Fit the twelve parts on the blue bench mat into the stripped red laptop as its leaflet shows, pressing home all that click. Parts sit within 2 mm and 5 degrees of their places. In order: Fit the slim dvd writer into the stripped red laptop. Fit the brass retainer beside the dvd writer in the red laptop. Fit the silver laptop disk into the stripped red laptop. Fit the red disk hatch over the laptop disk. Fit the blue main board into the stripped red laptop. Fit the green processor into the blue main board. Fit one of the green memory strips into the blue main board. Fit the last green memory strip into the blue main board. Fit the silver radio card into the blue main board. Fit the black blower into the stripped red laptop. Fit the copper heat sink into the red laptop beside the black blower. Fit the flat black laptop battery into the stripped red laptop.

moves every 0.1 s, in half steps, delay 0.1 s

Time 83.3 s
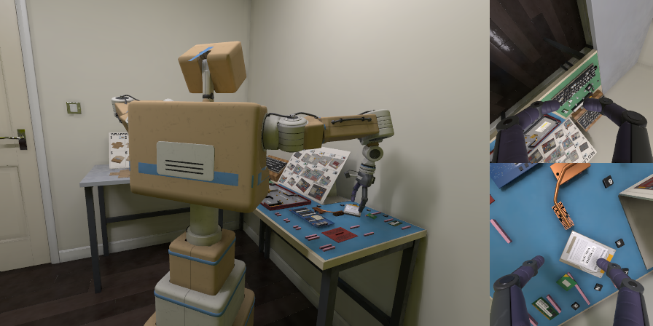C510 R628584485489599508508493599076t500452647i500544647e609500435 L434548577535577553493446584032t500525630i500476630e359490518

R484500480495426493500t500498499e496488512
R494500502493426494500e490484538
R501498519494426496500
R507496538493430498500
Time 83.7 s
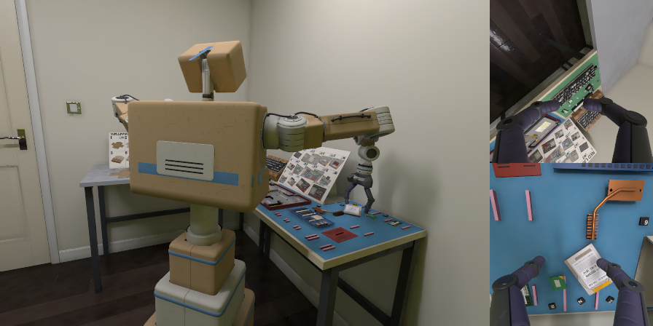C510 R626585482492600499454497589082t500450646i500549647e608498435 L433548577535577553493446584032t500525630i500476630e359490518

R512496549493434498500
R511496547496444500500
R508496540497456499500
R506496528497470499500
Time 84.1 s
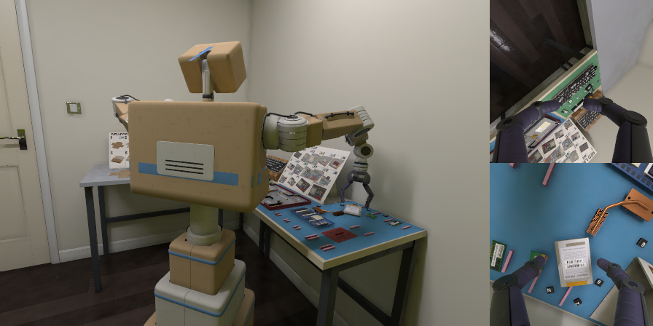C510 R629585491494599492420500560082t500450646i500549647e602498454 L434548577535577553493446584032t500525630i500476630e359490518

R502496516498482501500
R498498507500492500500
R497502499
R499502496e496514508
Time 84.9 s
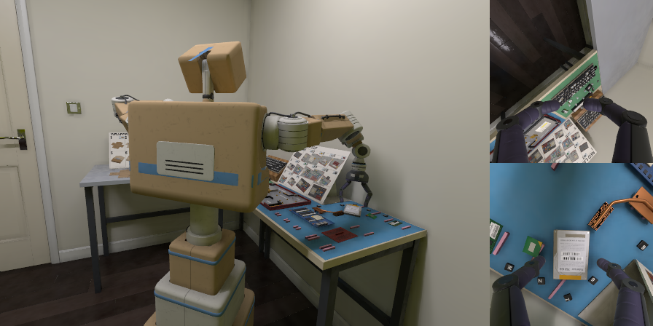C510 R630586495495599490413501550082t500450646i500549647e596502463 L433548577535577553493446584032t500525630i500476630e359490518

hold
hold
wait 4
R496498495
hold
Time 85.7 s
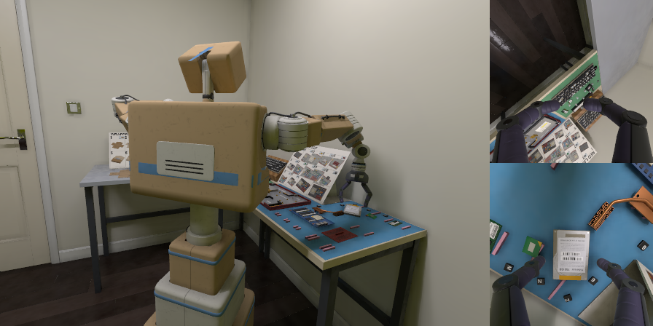C510 R630586495495599490413501550082t500450646i500549647e596502463 L433548577535577553493446584032t500525630i500476630e359490518

R496496495
hold
hold
R497508497502498499500
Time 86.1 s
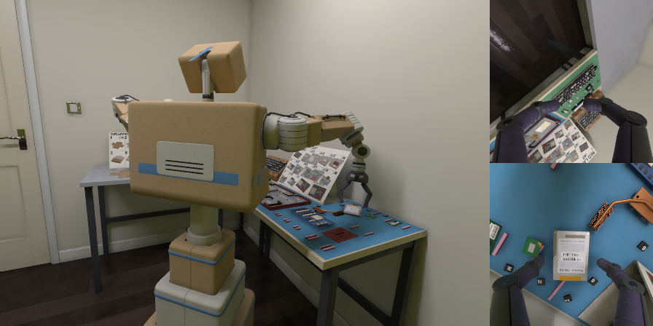C510 R629586494495599490413501550082t500450646i500549647e597502462 L433548577535577553493446584032t500525630i500476630e359490518

R499518498
R499526496
R499530496502500499500
R499524498
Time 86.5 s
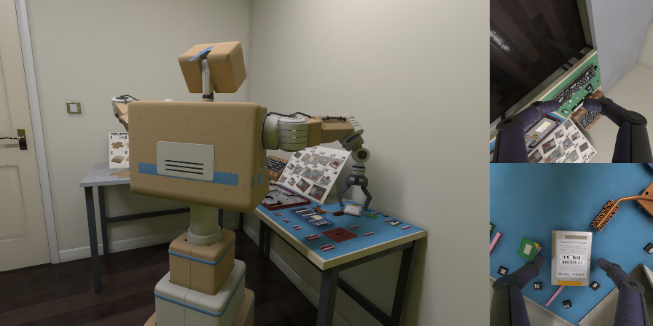C510 R630591495495599491413500549082t500450646i500549647e597504462 L433548577535577553493446584032t500525630i500476630e359490518

R499514498
hold
R497500497
hold
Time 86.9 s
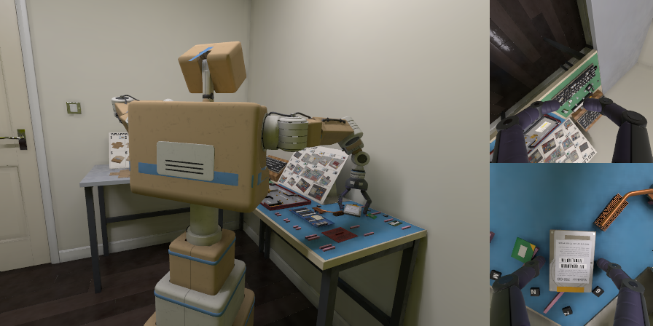C510 R630594495495600491413500549082t500450646i500549647e597507462 L433548577535577553493446584032t500525630i500476630e359490518

hold
Rt500506500i500496500
hold
Rt500505500
Ri500496500
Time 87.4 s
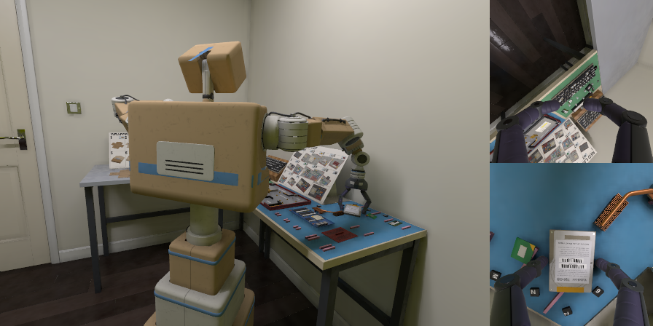C510 R630594495495600491413500549074t500456646i500546647e597507462 L433548577535577553493446584032t500525630i500476630e359490518

Ri500496500
Rt500501500i500495500
Rt500504500i500495500
Rt500505500i500495500
Rt500501500i500500499
Rt500506500i500490499
Rt500513498i500479496
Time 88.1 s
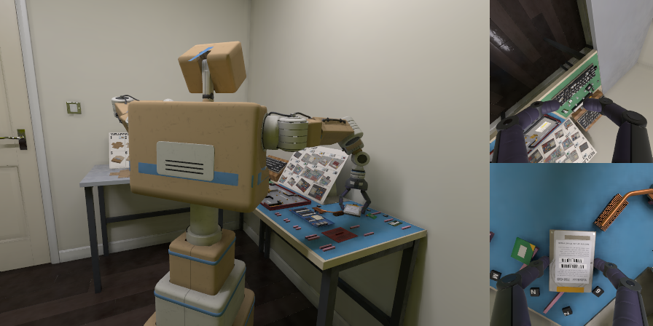C510 R630594495495600491413500549068t500458646i500542647e597507462 L433548577535577553493446584032t500525630i500476630e359490518

R497496497t500519496i500471494
Rt500518497
Rt500520496i500471494
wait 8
R497486497
R495474493500496500500
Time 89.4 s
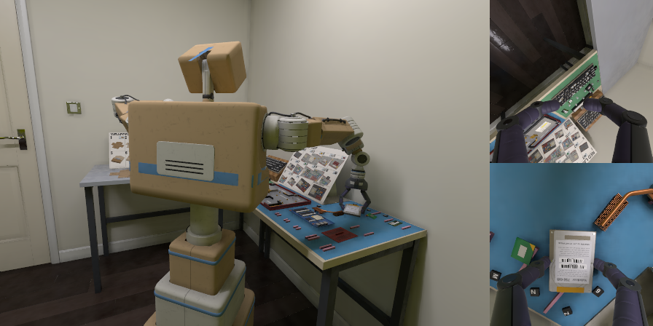C510 R630594495495599491413500549064t500460646i500540646e597507462 L433548577535577553493446584032t500525630i500476630e359490518

R489460483503482501500
R484450468503464503500
R484458438505448502500
R481472420506438504500
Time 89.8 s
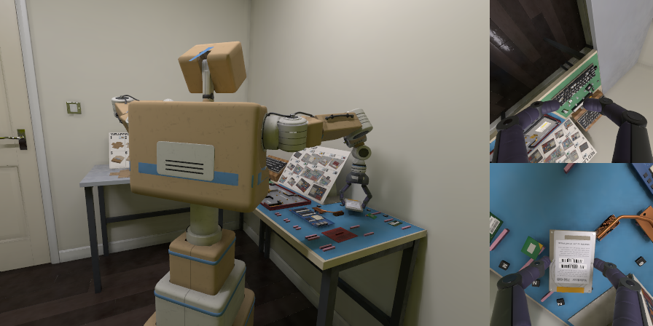C510 R628586490496600492405499531064t500460646i500540646e601500455 L433548577536577553493446584032t500525630i500476630e359490518

R461482446507432506500
R439488486507426506500
R433490508506424504500
R434492511508424504500
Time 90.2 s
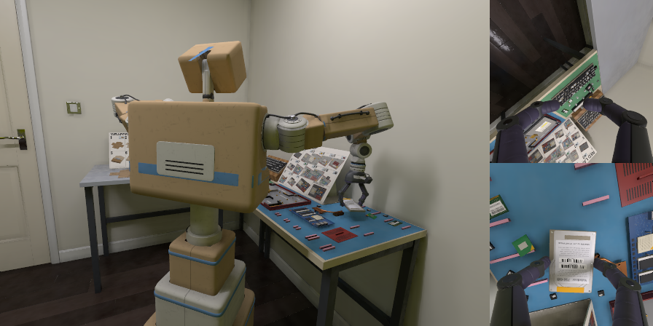C510 R620583481496600496402496479064t500460646i500540646e607495437 L434548577535577553493446584032t500525630i500476630e359490518

R437496508508424504500
R441496507508424504500
R441496507507424502500
R442496504509426501500e501508502
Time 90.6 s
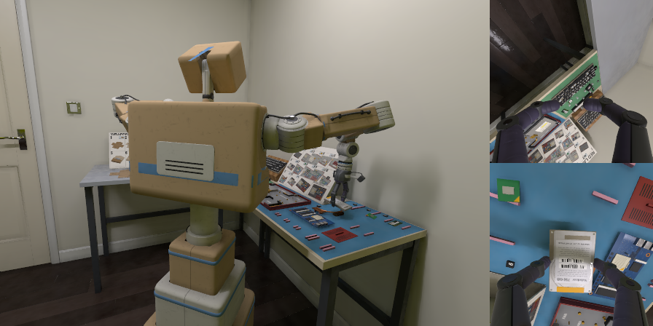C510 R607583484496600499430497428064t500460646i500540646e608493435 L434548577535577553493446584032t500525630i500476630e359490518

R443496506509426501500
R444496506509426501500
R442496511508424499500
R442498515508424499500
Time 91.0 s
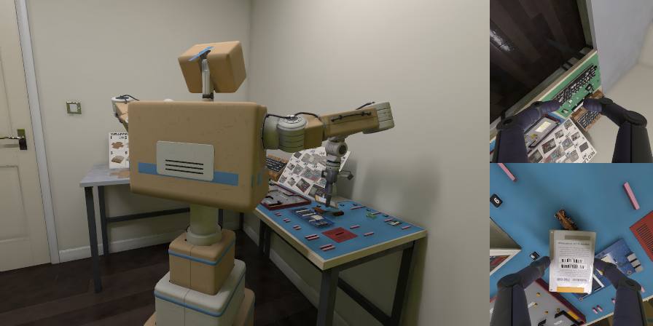C510 R595582486496600504480503402064t500460646i500540646e608494435 L433548577535577553493446584032t500525630i500476630e359490518

R441498520508424499500
R441498524510424498500
R438496527509424497500
R436494528509426497500
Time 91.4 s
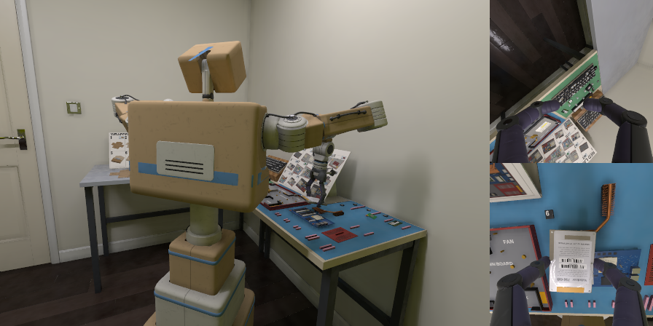C510 R582583492495600507537509408064t500460646i500540646e606493441 L433548577535577553493446584032t500525630i500476630e359490518

R434496530509424497500
R433498533511424496500
R433498531511426494500
R427496533511424494500
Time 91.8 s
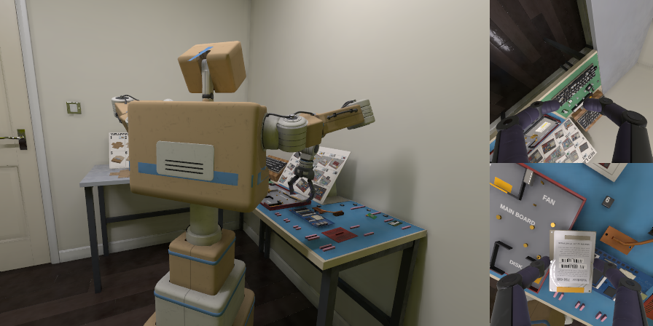C510 R568583499493599511581512443064t500460646i500540646e601491451 L433548577535577553493446584032t500525630i500476630e359490518

R427496533511424494500
R427498533511424494500
R426500531510428492500
R425502528510432492500
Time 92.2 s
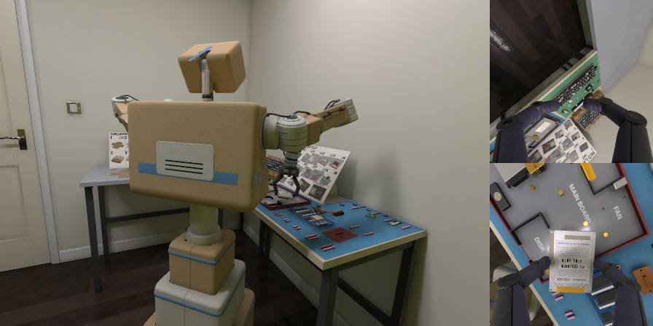C510 R551583507492599514600509497064t500460646i500540646e593490464 L433548577535577553493446584032t500525630i500476630e359490518

R430504517509440495500
R443506508507454495500e461496533
R462506506505468496500
R480508503504482499500
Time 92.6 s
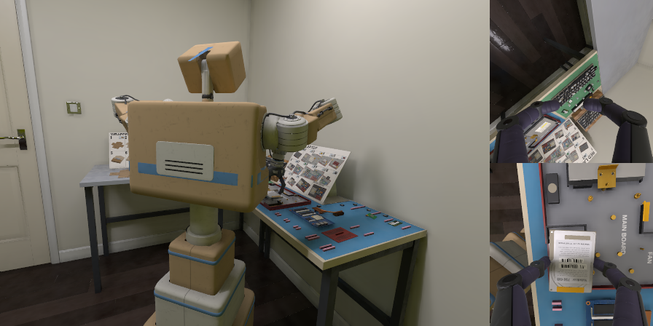C510 R537584511491598515592503538064t500460646i500540646e582489474 L433548577536577553493446584032t500525630i500476630e359490518

R489510500503492501500
R497510497
R501508497
R501506497
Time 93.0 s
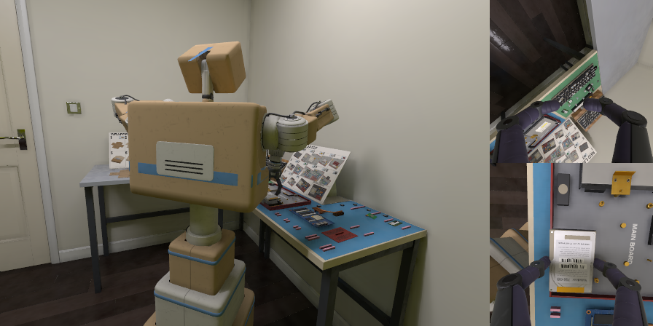C510 R535587512490598516590502543064t500460646i500540646e580490476 L433548577536577553493446584032t500525630i500476630e359490518

R500504496
R500504496
hold
R501500497
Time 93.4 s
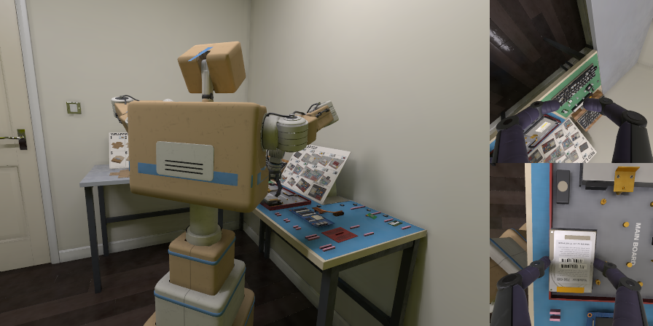C510 R535588512490598516590502543064t500460646i500540646e580492477 L433548577536577553493446584032t500525630i500476630e359490518

R500500496
hold
hold
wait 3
R504498500
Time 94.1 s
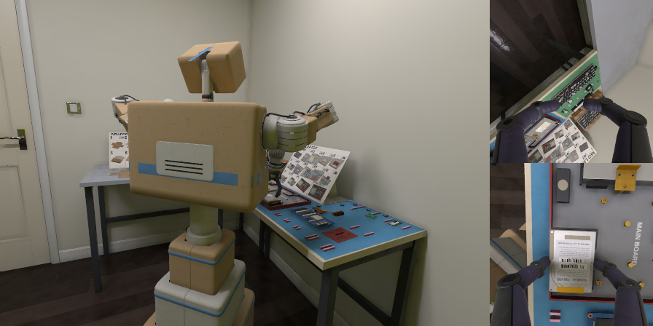C510 R534589512490598516590502543064t500460646i500540646e580492477 L433548577536577553493446584032t500525630i500476630e359490518

hold
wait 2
R501498497
R504500499501500497500
R504504500
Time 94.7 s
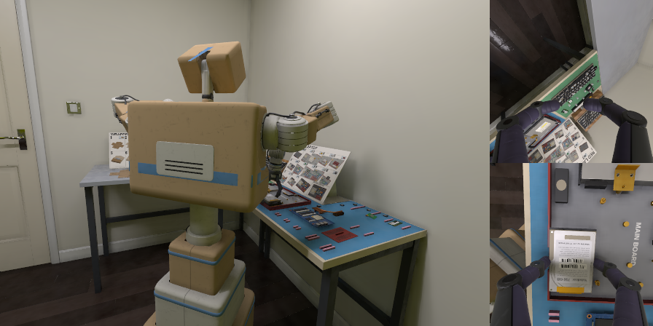C510 R535589512490598516590502543064t500460646i500540646e580492477 L433548577536577553493446584032t500525630i500476630e359490518

R502508499
R501508497
R501496497
hold
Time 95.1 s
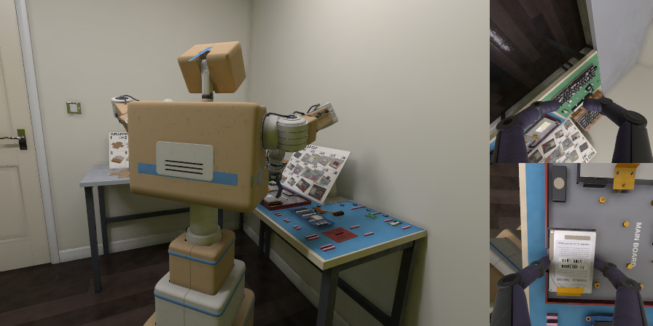C510 R535590512491598517590501543064t500460646i500540646e580493477 L433548577536577553493446584032t500525630i500476630e359490518

R501498497
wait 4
R500498496
hold
R499498496499498503500
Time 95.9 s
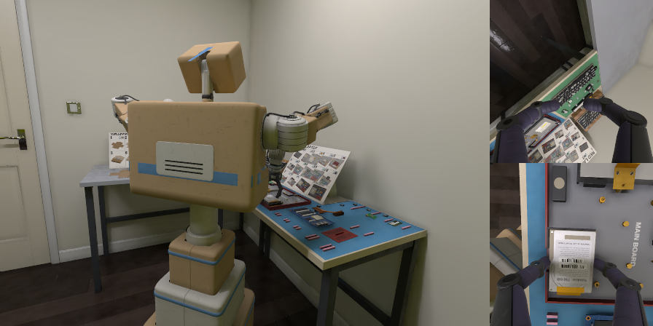C510 R535590512491598517590501543064t500460646i500540646e580493477 L433548577536577553493446584032t500525630i500476630e359490518

R498498494
hold
hold
R501498497
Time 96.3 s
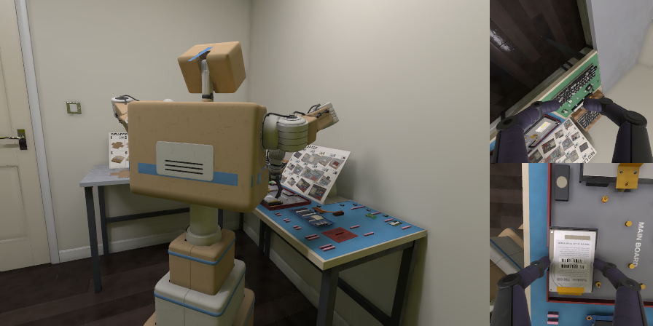C510 R535590512490598516590502544064t500460646i500540646e580493477 L433548577536577553493446584032t500525630i500476630e359490518

hold
R501500497
hold
hold
hold
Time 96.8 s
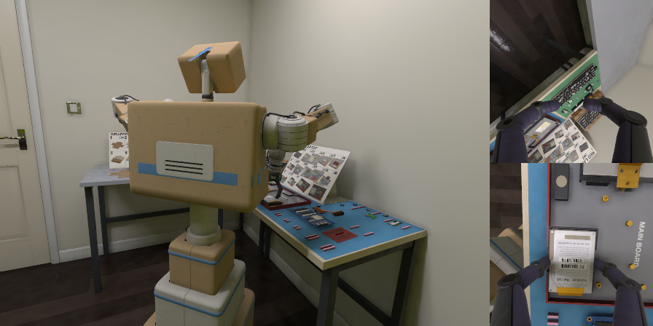C510 R535591512490598516590502544064t500460646i500540646e580493477 L433548577536577553493446584032t500525630i500476630e359490518

R501496497
R501492497
hold
hold
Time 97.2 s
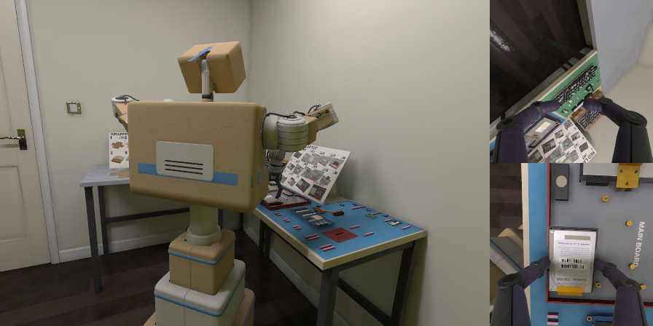C510 R535590512490598516590502544064t500460646i500540646e580493477 L433548577536577553493446584032t500525630i500476630e359490518

R499498498502502499500
R500502500
R499506498
R501508497
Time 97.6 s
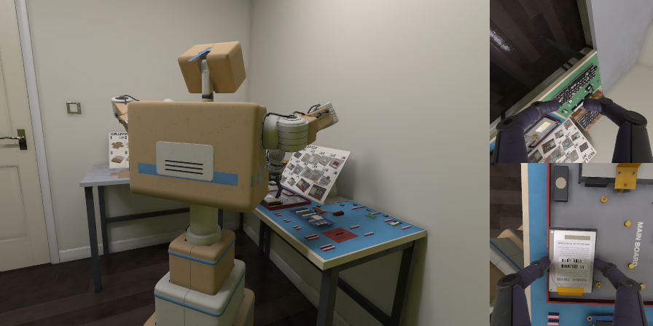C510 R535590512491598517590501543064t500460646i500540646e580493477 L433548577536577553493446584032t500525630i500476630e359490518

R501506497
R501496497
R501496497
hold
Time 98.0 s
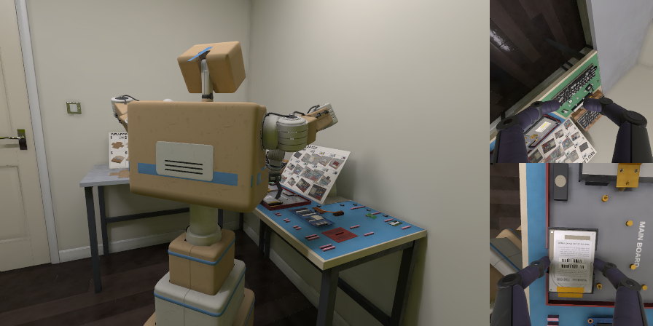C510 R535591512491598517590501543064t500460646i500540646e580494478 L433548577536577553493446584032t500525630i500476630e359490518

hold
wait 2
R499498498t500515498i500478497
Rt500505500i500492500
Rt500499500i500501500
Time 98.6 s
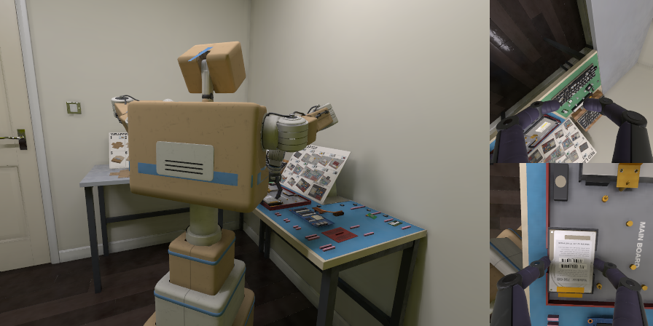C510 R535591512491598517590501543064t500460646i500541646e580494477 L433548577536577553493446584032t500525630i500476630e359490518

Rt500497500i500503500
Rt500495500i500505500
Rt500494500i500505500
Rt500496500i500505500
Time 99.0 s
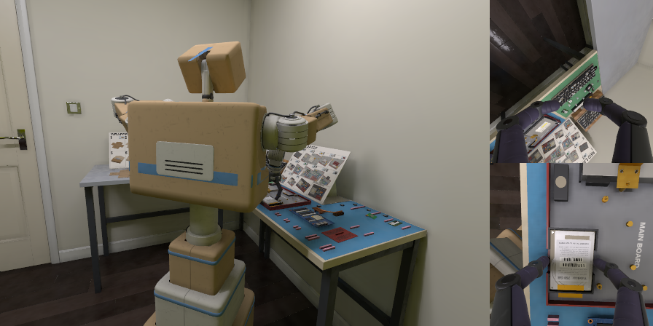C510 R535591512491598517590501543072t500455646i500544646e580494478 L433548577536577553493446584032t500525630i500476630e359490518

Ri500504500
Ri500503500
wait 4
R503494497
R503486497i500500501
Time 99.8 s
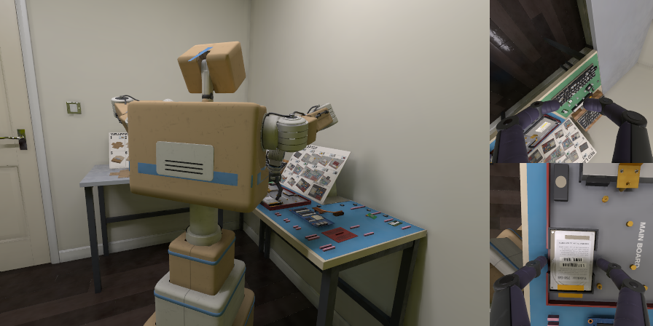C510 R535591512491598517590501543079t500453646i500548646e580494478 L433548577536577553493446584032t500525630i500476630e359490518

R503476497i500498500
R501470497
R501474497
R501482497
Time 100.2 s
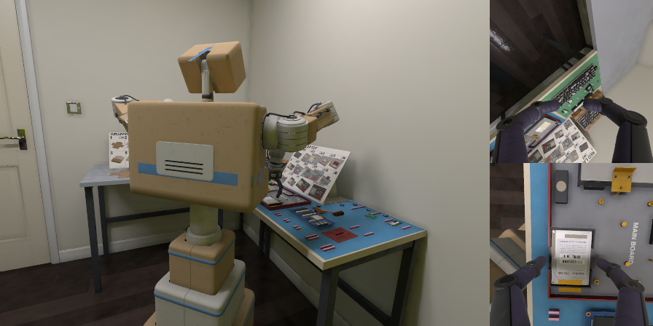C510 R535587512490598517590501543078t500453646i500547647e581491476 L433548577536577553493446584032t500525630i500476630e359490518

R501490497
hold
hold
hold
Rt500499500i500501500
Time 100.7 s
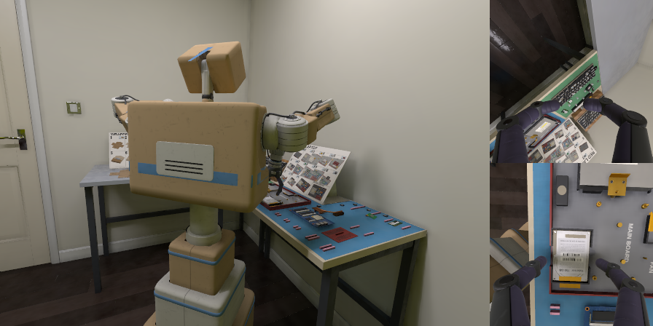C510 R535585512491598517590501543078t500453646i500547646e581490476 L433548577536577553493446584032t500525630i500476630e359490518

Rt500492502i500508502
Rt500485502i500518502
Rt500477500i500523500
Rt500484499i500519498
Rt500490498
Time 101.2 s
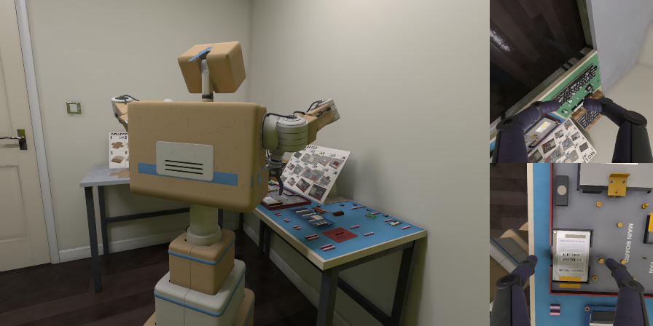C510 R535585512491598517590501543118t500433648i500567648e581490476 L433548577536577553493446584032t500525630i500476630e359490518

Rt500494499
Rt500497499
hold
R506498498500502500500t500513500i500488500
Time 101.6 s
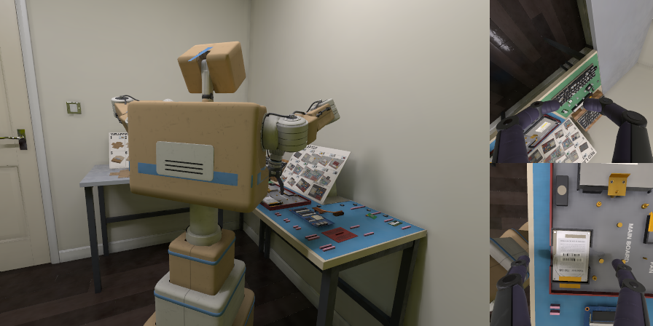C510 R535585512491598517590501543126t500425646i500574646e581490476 L433548577536577553493446584032t500525630i500476630e359490518

R515498494502506499500t500513500
R533498492504512499500t500512500i500489500
R554498491505522496500t500507500i500489500
R576498491511538494500t500505500i500489500
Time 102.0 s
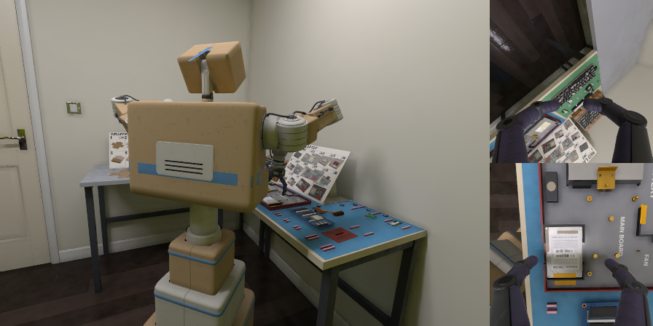C510 R540585511493598519593500537105t500439646i500561647e583490474 L433548577536577553493446584032t500525630i500476630e359490518

R598498489517552494500t500505500i500489500
R614498486521562494500t500505500i500489500
R612496486524566495500t500507499i500489495
R608498488526564497500t500508499i500488491
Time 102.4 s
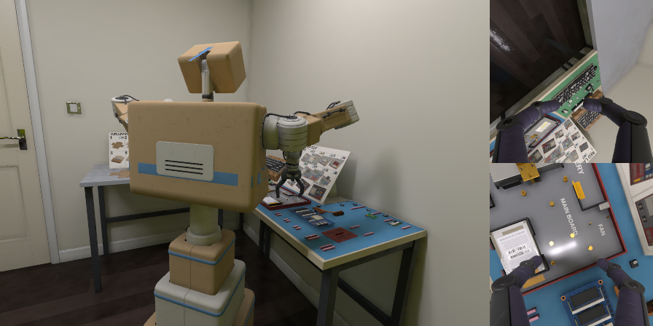C510 R562585509506595531600494497085t500446646i500547647e593491464 L433548577536577553493446584032t500525630i500476630e359490518

R601500491527558499500t500508500i500487485e544530439
R588502491523546500500t500508497i500489488
R569502492517532500500t500508494i500490493
R550500492513520500500t500508491i500490498
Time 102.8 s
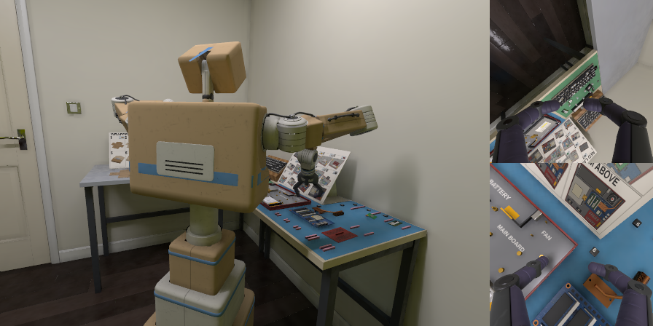C510 R583585508521588542591499458057t500457644i500531632e603496450 L433548577536577553493446584032t500525630i500476630e359490518

R534500494508512499500t500512487i500488499
R518498496504506499500t500510490i500494499
Rt500508494i500495500
Rt500505498
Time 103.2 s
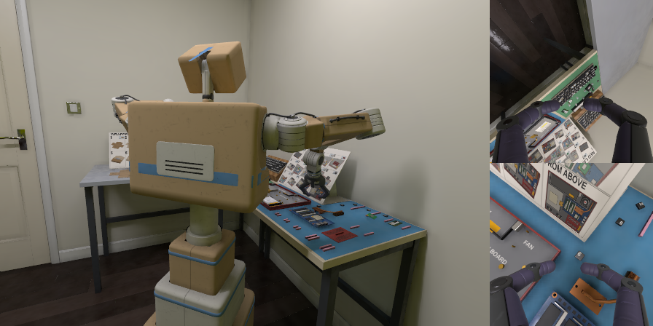C510 R590585507525586545587501451034t500470631i500521631e606499443 L433548577536577553493446584032t500525630i500476630e359490518

Rt500505500i500498500
Rt500505500
Rt500504500i500497499
Rt500508497i500489495
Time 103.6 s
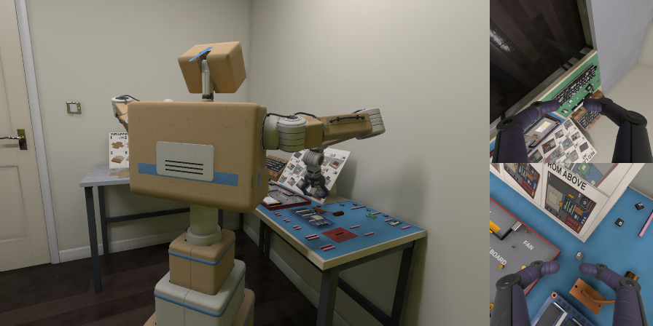C510 R590585507525586545587500451026t500476630i500519631e606499443 L433548577536577553493446584032t500525630i500476630e359490518

R497498499t500505500i500499500
Rt500505498i500493497
R497496499t500500501i500506502
Rt500499501i500505502
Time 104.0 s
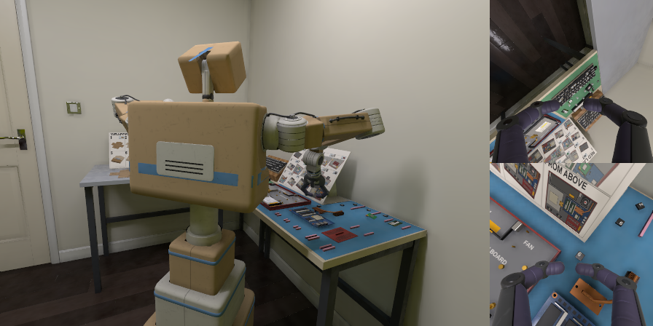C510 R590585507525586545587500451013t500483629i500512628e606499444 L433548577536577553493446584032t500525630i500476630e359490518

hold
B500500499
B500502493
B499505480
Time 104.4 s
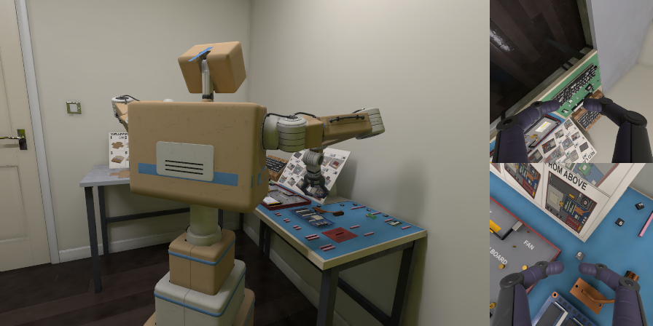C510 R590585506525586545587500451020t500481630i500518631e606499444 L434548577536577553493446584032t500525630i500476630e359490518

B499507466
B498510453
B498513443
B498515434
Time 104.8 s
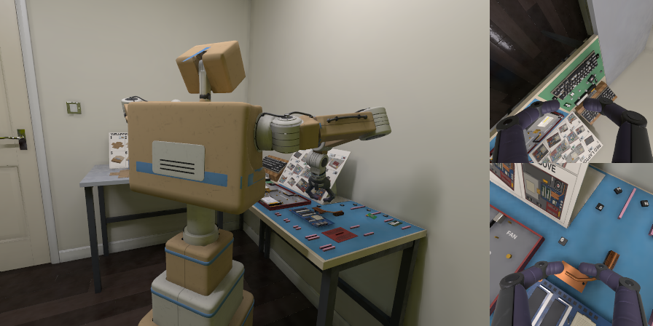C510 R594585493530586541581500441020t500481630i500518631e603499431 L447548581541577548503446584032t500525630i500476630e365490529

B498517428
B498517425
B498516426
B498515433
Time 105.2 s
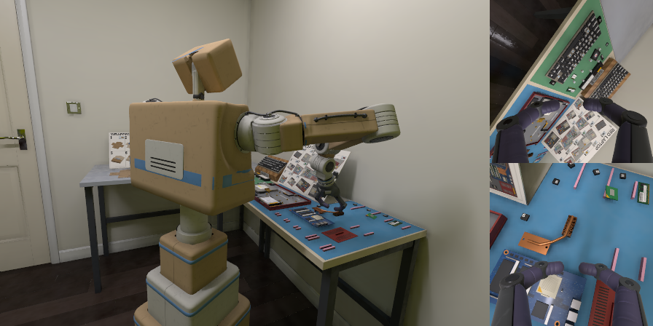C510 R596585466538586534566500425020t500481630i500518631e593499405 L471548584551577538521446581032t500525630i500476630e380490551

B498514440
B498512447
B499509459
B499506474
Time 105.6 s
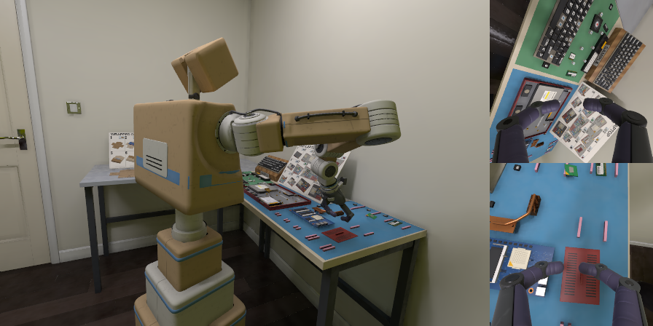C510 R594585445543586527552500415020t500481630i500518631e579499384 L491548583557577529535446577032t500525630i500476630e397490566

B500503488
hold
hold
hold
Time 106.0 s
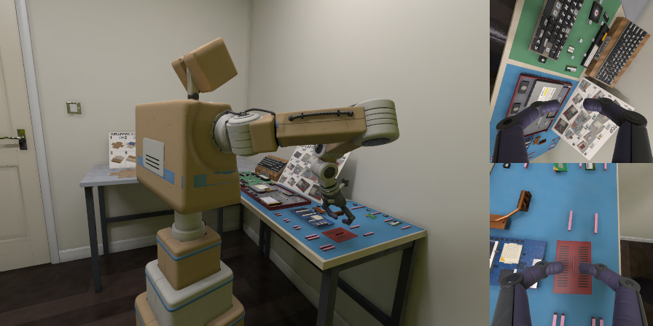C510 R593585442544586526549500413020t500481630i500518631e575499379 L496548582558577527537446575032t500525630i500476630e402490570

hold
hold
R498498499501498498500e501510496
R498504499e502520494
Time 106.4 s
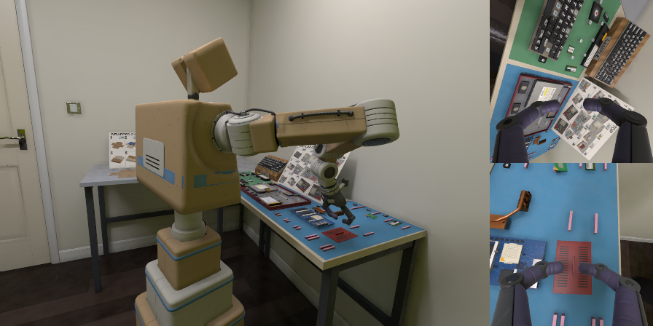C510 R593585442544586526550500413020t500481630i500518631e575499379 L495548582558577527537446575032t500525630i500476630e402490570

R497508497e503516500
R498508499e502512501
R498506499
R498506499
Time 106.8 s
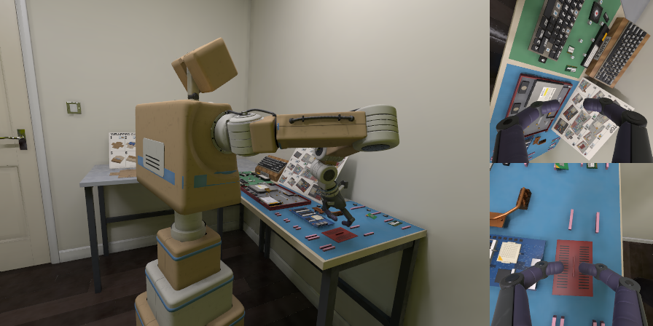C510 R593587442544586526550500414020t500481630i500518631e575502378 L495548582558577527537446575032t500525630i500476630e402490570

R498504499
R498502499
R500502500
hold
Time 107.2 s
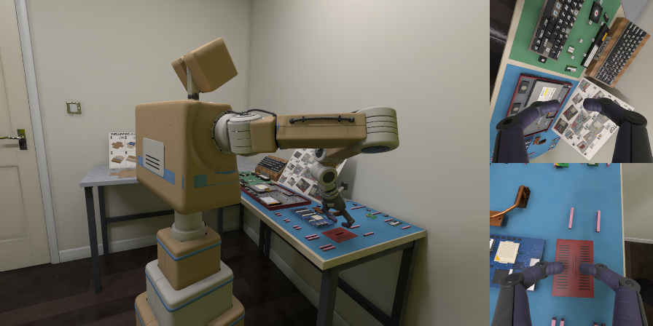C510 R593589442544586526550500414020t500481630i500518631e575503378 L495548582558577527537446575032t500525630i500476630e402490570

hold
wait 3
R498496496
hold
hold
